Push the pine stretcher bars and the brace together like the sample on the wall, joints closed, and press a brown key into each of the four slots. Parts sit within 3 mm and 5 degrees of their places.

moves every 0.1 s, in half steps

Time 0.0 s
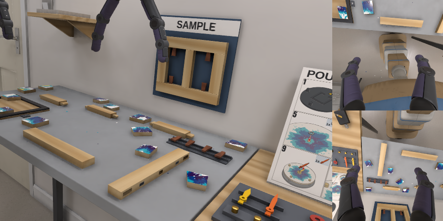C516 R482508369499600500412500547126t500426646i500574647e508427322 L407506388499600500588501453126t500575646i500426647e356421407

R498498498t500501500i500499500 L498498498t500499500i500501500
R504502502t500512500i500488500 L502504500500496498500t500488500i500512500
R512510507502502498500e496496502 L512512505500490496500i500512500
R529526518506502496500t500510499i500490499e498502504 L529530514499476492500t500489500i500511500
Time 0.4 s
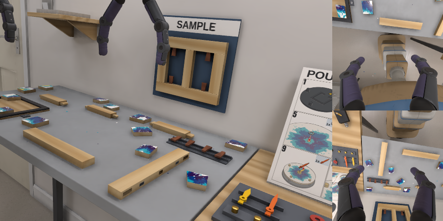C516 R485509370500600501412500547109t500437646i500562647e508427322 L409508389501600500591499458110t500563646i500437647e357422407

R548540531510504493500t500507499i500490499e509518509 L550548523499462488500t500493500i500511500
R565554542511506491500t500506500i500489500e517534517 L566564530499450484500t500494500i500511500
R575560547513506491500t500506500i500488500e523548521 L574570533499446480500t500495500i500511500
R579566547515506489500t500506500i500488500 L576578533497442478500t500494500i500511500
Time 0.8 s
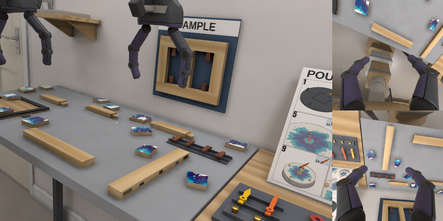C516 R499522380506600508414501551088t500445646i500550647e511433325 L424522396512599500599488493089t500556646i500450647e365432412

R579568547515506489500t500507500i500488500 L576580533493440478500t500493500i500511500
R577566547515506489500t500508500i500488500 L576578533491442479500t500492500i500511500
R577566549515506489500t500508500i500488500 L576578535490442477500t500492500i500512500
R575564551515506491500t500508500i500488500 L576576535489442477500t500492500i500512500
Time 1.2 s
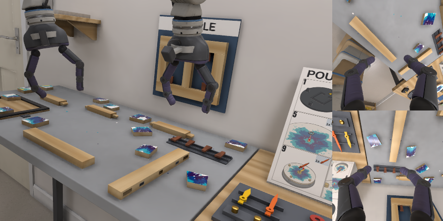C516 R516537391513598517416502554064t500454646i500535647e515444329 L441539404525597500591476535066t500546646i500463647e373449415

R575566551515506491500t500508500i500488500e513572521 L578580535487442477500t500492500i500512500
R575564547515506489500t500509500i500488500e511578519 L574574533485446479500t500493500i500512500
R577566547517506489500t500512500i500495500e503572522 L568568530485450479500t500489500i500513500
R571560548517506491500t500512500i500495500e494566526 L552552523489462483500t500488500i500513500
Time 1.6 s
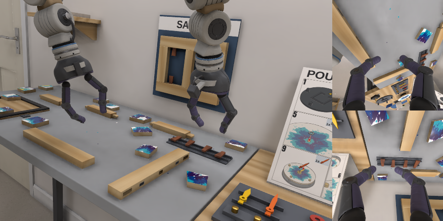C516 R533551402519595526419501558041t500467646i500524647e517458333 L457555411537593501568472568040t500535647i500478647e379466415

R567556544515504491500t500512500i500496500e492572525 L533536516491472487500t500487500i500513500
R554546535511504491500t500501500i500497500 L517518509495484490500t500487499i500506499
R536530524510504493500t500508497i500484495 Lt500487499i500506499
R515512513t500505500i500499500 Lt500487500
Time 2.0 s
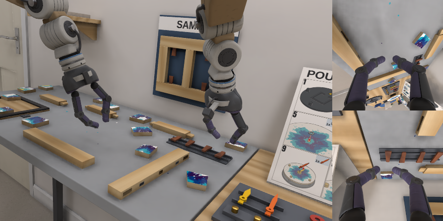C516 R544560408524592531420500560022t500476645i500515645e515469338 L461559413542591502559471575014t500518646i500488646e380473414

Rt500512497i500486495 Lt500497499i500508498
R498498498t500501501i500506502 L496498498500500500500t500489494i500522490
R498496498t500499501i500506502 Lt500494498i500506497
Lt500486495i500514492
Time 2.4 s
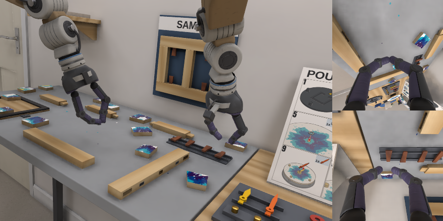C516 R544560409524592532420500561021t500480645i500518646e515470338 L461559413542591502559471575000t500511644i500497643e380473414

Lt500501503i500491504
Lt500500501i500500501
Lt500492496i500512494
Lt500501501i500495502
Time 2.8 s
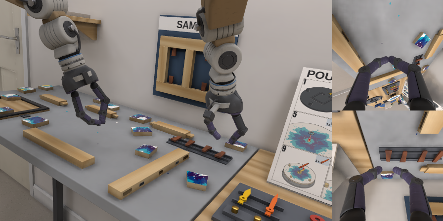C516 R544560409524592532420500560024t500479646i500520647e515470338 L461559413542591502559471575000t500509644i500497644e380473414

hold
hold
hold
hold
R494494496 L496494498
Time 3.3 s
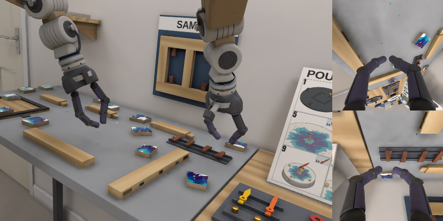C516 R544560409524592532420500560024t500479646i500520647e515470338 L461559413542591502559471575005t500511646i500490647e380473414

R494492494 L494494496
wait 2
R496496498
hold
R496508498
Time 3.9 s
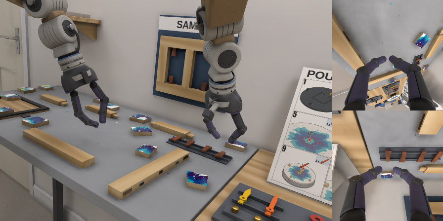C516 R544560409524592532420500560024t500479646i500520647e515470338 L461558412542591502559471575005t500511646i500490647e380473414

R496522498
R498534500500498500500
R498536500
R498532498
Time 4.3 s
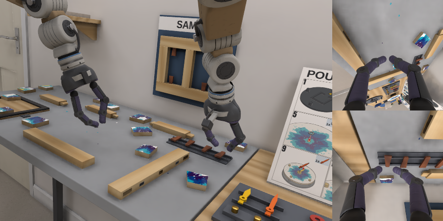C516 R544567409524592532420500560024t500479646i500520647e513475339 L461558412542591502559471575005t500511646i500490647e380473414

R496524498
R496518496
R496510496
hold
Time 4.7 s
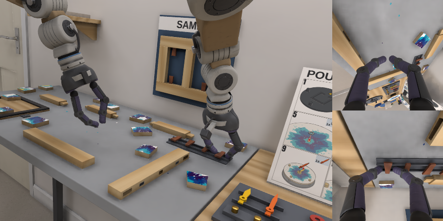C516 R544571409524592532420500560024t500479646i500520646e512479340 L461558412542591502559471575005t500511646i500490647e380473414

hold
Ri500501500
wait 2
R496498498t500499501
R494496496i500501501
R494494494
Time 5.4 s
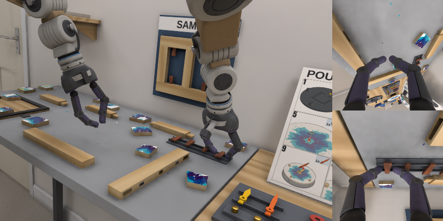C516 R544571409524592532420500560025t500479646i500520646e512478340 L461558412542591502559471575005t500511646i500490647e380473414

R494494494
R496496494
R496500496
Ri500499499
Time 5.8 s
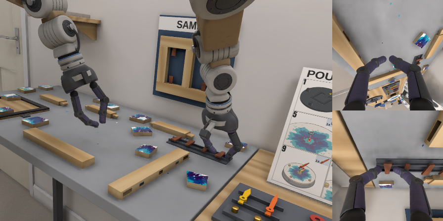C516 R543571409524592532420500560026t500478647i500521647e513478339 L461558412542591502559471575005t500511646i500490647e380473414

Rt500501499
hold
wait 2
R494496498
R494492498
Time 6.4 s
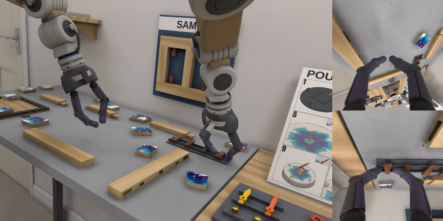C516 R543571409524592532420500560024t500479646i500520646e513478339 L461558412542591502559471575005t500511646i500490647e380473414

hold
hold
hold
Rt500504500i500496500
hold
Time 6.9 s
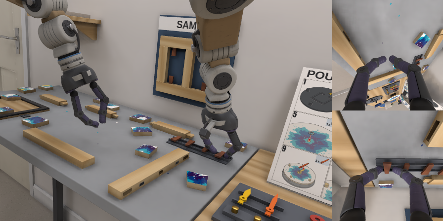C516 R543571409524592532420500560020t500481646i500518646e513478339 L461558412542591502559471575005t500511646i500490647e380473414

Rt500504500
Rt500504500i500496500
Rt500504500i500496500
Rt500504500i500496500
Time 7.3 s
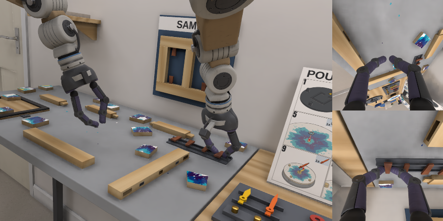C516 R543571409524592532420500560011t500486646i500514646e513478339 L461558412542591502559471575005t500511646i500490647e380473414

Rt500504500i500496500
Rt500510496i500485494
Rt500520489i500469482
Rt500528482i500459471
hold
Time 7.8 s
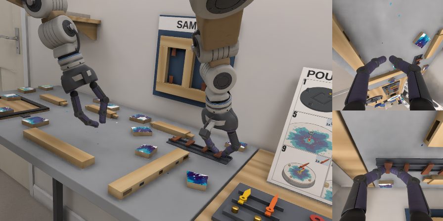C516 R543571409524592532420500560006t500489644i500512645e513478339 L461558412542591502559471575005t500511646i500490647e380473414

Rt500527484i500460472
Rt500523486i500466476
hold
hold
R498496498500500500500
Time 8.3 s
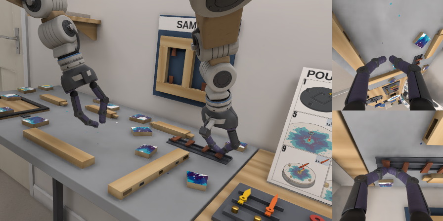C516 R543570409524591533420500560000t500493643i500507643e513477339 L460558412542591502559471575005t500511646i500490647e380473414

hold
hold
hold
Ri500466476
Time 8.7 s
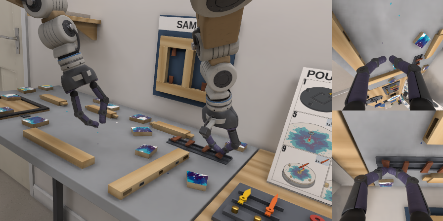C516 R543570409524591532420500560000t500493643i500507643e513477339 L461558412542591502559471575005t500511646i500490647e380473414

Rt500519489i500471482
Rt500504497i500489494
Rt500490502i500509502
Rt500486503i500514503
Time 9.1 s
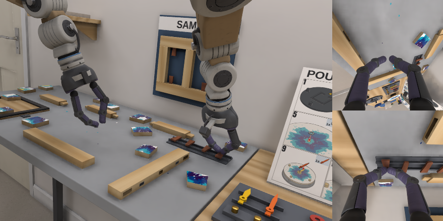C516 R543570409524591533420500560002t500489643i500508643e513477339 L460558412542591502559471575005t500511646i500490647e380473414

Rt500485504i500516504
Rt500488502i500509502
Rt500497501
Rt500502500
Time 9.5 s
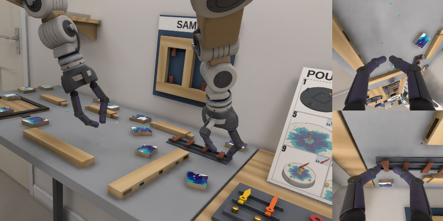C516 R543570409524591532420500560028t500476647i500520646e513477339 L461558412542591502559471575005t500511646i500490647e380473414

hold
hold
R496490496
R497482492
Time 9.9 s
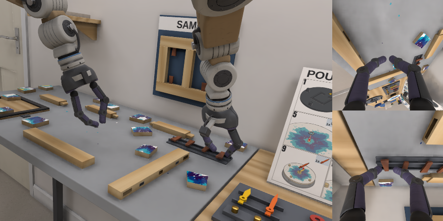C516 R543569409524591533420500560025t500479646i500521646e513477339 L461558412542591502559471575005t500511646i500490647e380473414

R497470492
R498458496
R496456498
R498460498
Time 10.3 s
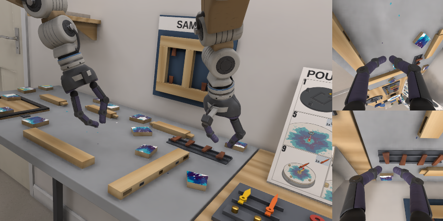C516 R543562408524591533420500560025t500479646i500521646e515472337 L461558412542591502559471575005t500511646i500490647e380473414

R498474498
hold
hold
hold
hold
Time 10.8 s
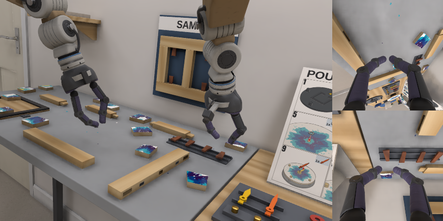C516 R544560408524591532420500560025t500479646i500521646e516470337 L461558412542591502559471575005t500511646i500490647e380473414

R498510498500496500500
R500526498500490500500
R500536496500486500500
R498536496500488500500
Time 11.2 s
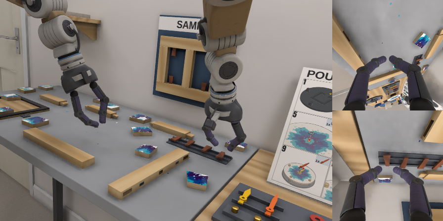C516 R544566408521592534416500554025t500479646i500521646e515474337 L461558412542591502559471575005t500511646i500490647e380473414

R498530496500492500500
R498522498
R498514498
R496508498
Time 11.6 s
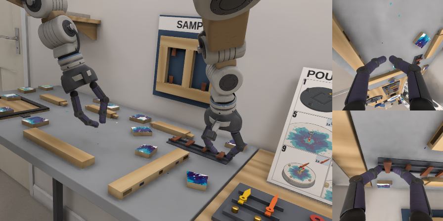C516 R544571408520592534414500552025t500479646i500521646e514478338 L461558412542591502559471575005t500511646i500490647e380473414

R496502498
hold
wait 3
R496498498
R496494498
